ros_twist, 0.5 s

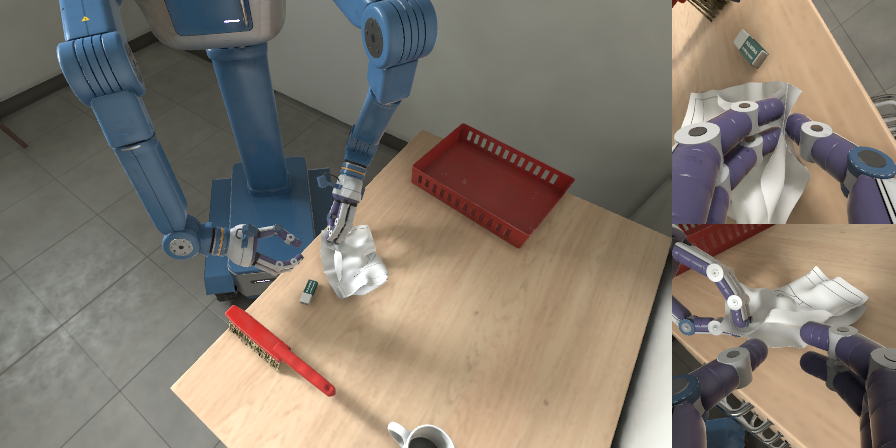R 520 109 87, 1 91 -40, 99 -7 -12, 22, tips 0 -20 146, 12 19 147, -12 19 146. L 461 202 47, 67 -40 -63, -74 -30 -60, 0, tips 0 9 147, 12 -8 148, -12 -6 148. Camera 997 153 799, -60 6 -80, 13 99 -2

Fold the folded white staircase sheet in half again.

right_twist: {linear: {x: 0.000, y: 0.000, z: 0.000}, angular: {x: 0.00, y: 0.00, z: 0.00}}
right_gripper: {position: 0.022}
right_thumb: {thumb_x: 0.000, thumb_y: 0.000, thumb_z: 0.000}
right_index: {index_x: 0.000, index_y: 0.000, index_z: 0.000}
right_middle: {middle_x: 0.000, middle_y: 0.000, middle_z: 0.000}
left_twist: {linear: {x: -0.051, y: 0.020, z: 0.010}, angular: {x: -0.10, y: 0.00, z: -0.46}}
left_gripper: {position: 0.000}
left_thumb: {thumb_x: 0.000, thumb_y: 0.000, thumb_z: 0.000}
left_index: {index_x: 0.000, index_y: 0.000, index_z: 0.000}
left_middle: {middle_x: 0.000, middle_y: 0.000, middle_z: 0.000}
